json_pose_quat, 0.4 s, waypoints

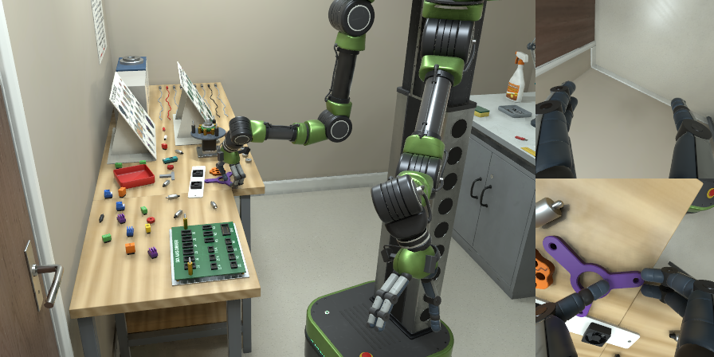R 473 -341 808, 0 1 -100, -24 97 1, 38, tips 0 -28 129, 12 28 131, -12 27 131. L 532 686 991, 33 34 -88, -94 6 -33, 126, tips 0 75 145, 12 -74 147, -12 -74 147. Base. Camera 1101 1258 1654, -40 -81 -43, -90 44 1
{"right": {"position": [0.473, -0.341, 0.808], "rotation": [0.001, -0.118, 0.993, 0.007], "gripper": 0.038, "thumb": [0.000, -0.028, 0.129], "index": [0.012, 0.028, 0.131], "middle": [-0.012, 0.027, 0.131]}, "left": {"position": [0.532, 0.686, 0.991], "rotation": [0.247, -0.685, 0.686, 0.004], "gripper": 0.126, "thumb": [0.000, 0.075, 0.145], "index": [0.012, -0.074, 0.147], "middle": [-0.012, -0.074, 0.147]}, "base": [0.000, 0.000, 0.000]}

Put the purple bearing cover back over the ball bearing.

{"right": {"position": [0.473, -0.342, 0.920], "gripper": 0.023, "thumb": [0.000, -0.022, 0.126], "index": [0.012, 0.023, 0.129], "middle": [-0.012, 0.023, 0.129]}, "left": {"position": [0.532, 0.686, 1.095], "rotation": [0.248, -0.684, 0.686, 0.004]}}
